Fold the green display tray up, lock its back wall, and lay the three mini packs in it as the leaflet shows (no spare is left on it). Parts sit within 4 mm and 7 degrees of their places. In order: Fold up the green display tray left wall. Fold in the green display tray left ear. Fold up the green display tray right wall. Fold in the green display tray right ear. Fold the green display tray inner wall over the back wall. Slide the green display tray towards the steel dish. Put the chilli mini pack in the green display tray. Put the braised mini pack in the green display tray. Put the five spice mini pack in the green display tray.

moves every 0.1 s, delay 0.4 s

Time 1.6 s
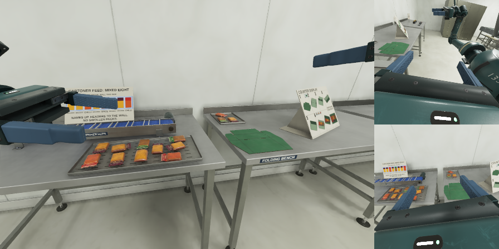C522 R576496329477512596596488525110e628553272 L467519307599513510509508401110e393578275 E489522

hold
R500498500 L500498500
R500493500e500493500 L500493500e500493500
R500486500e499486502 L500486500e500486499
R500479500e500480501 L500480500e500479499
R500475500e502473496 L500475500e500475501
R500472500e504469491 L500472500e500473503
R500475500e502473494 L500475500e500476502
R500478500e500478499 L500479500e500479500
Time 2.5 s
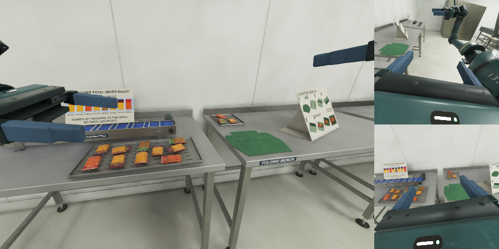C522 R576495329477512596596488525110e628554271 L467519308599513510509508401110e393579275 E489522

R500480500e499481502 L500480500e500480499
R500479500e500480501 L500479500e500479500
R500479500e500479500 L500479500e500479500
R500479500e500480501 L500480500e500480500
R500481500e499481502 L500481500e500481500
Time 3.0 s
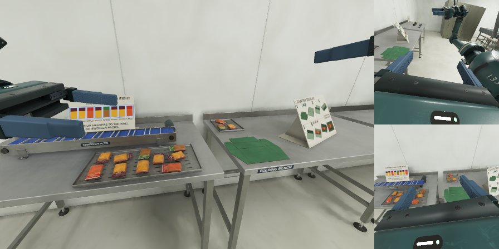C522 R576494329477512596596488525110e629552269 L468518308599513510509508401110e393578276 E489522

R500481500e500482501 L500481500e500481500
R500482500e499483502 L500482500e500482499
R500486500e496489509 L500485500e500484497
R500493500e496496509 L500492500e500491497
Re498499504
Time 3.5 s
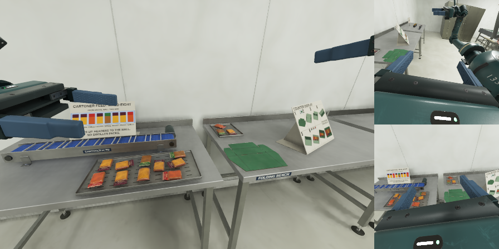C522 R576494329477512596596488525110e629551269 L468517307599513510509508401110e393578276 E489522

hold
hold
R500499500
hold
B501499500
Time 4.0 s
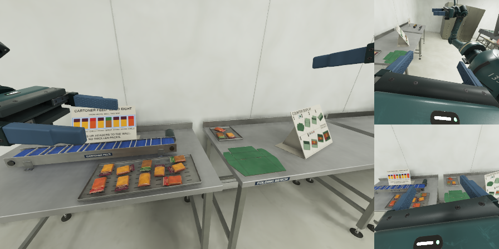C522 R576496329477512596596488525110e627554272 L468519308599513510509508401110e393578275 E489522

B502497500
B504494500
B506492500
B508489500
B510486500
B512482500
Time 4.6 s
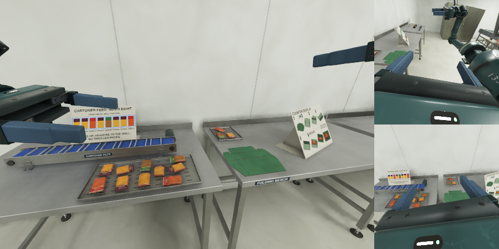C522 R576495329477512596596488525110e628553272 L468519307599513510509508401110e393578275 E489522

B513480500
B515478500
B517476499
B519473499
B520471500
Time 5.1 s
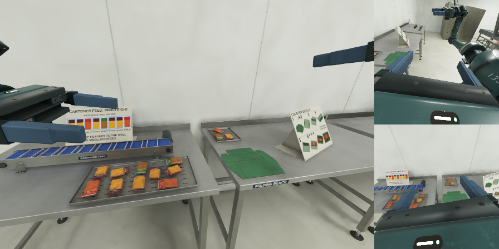C522 R576495329477512596596488525110e628553272 L468519307599513510509508401110e393578275 E489522

B521470500
B522468500
B523466500
B525464500
B526463499
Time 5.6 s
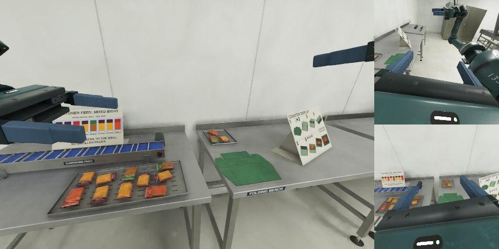C522 R576495329477512596596488525110e628553271 L468519307599513510509508401110e393578275 E489522

B526462499
B527461500
B527461500
B527460499
B528460499
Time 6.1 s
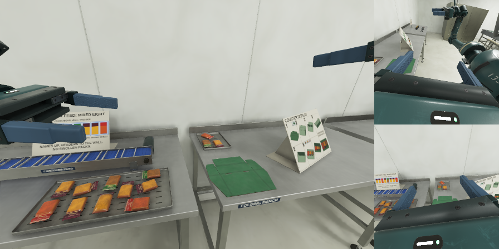C522 R576495329477512596596488525110e628553272 L468519307599513510509508401110e393578275 E489522

B528460500
B528460500
B527461500
B527461499
B526462499
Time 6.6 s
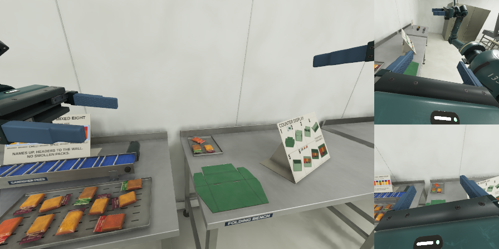C522 R576495329477512596596488525110e628553272 L468519307599513510509508401110e393578275 E489522

B526463500
B525464500
B524465500
B523467500
B522469500
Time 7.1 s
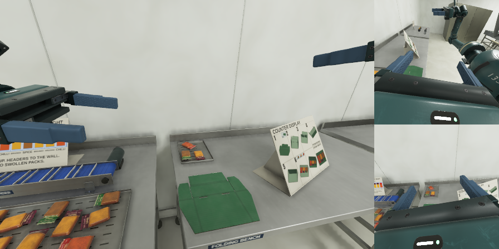C522 R576495329477512596596488525110e628553271 L468519307599513510509508401110e393578275 E489522

L499500500 B520471499
B519472499
B517475500
B516477500
B514480500
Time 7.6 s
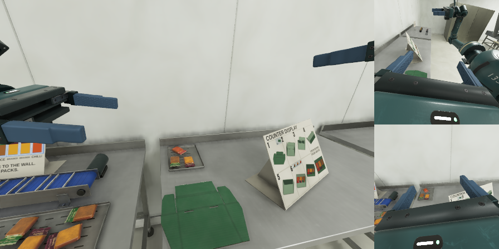C522 R576496329477512596596488525110e627553271 L468519307599513510509508401110e393578275 E489522

B512482500
B510485500
B509488500
B507490500
B505493500
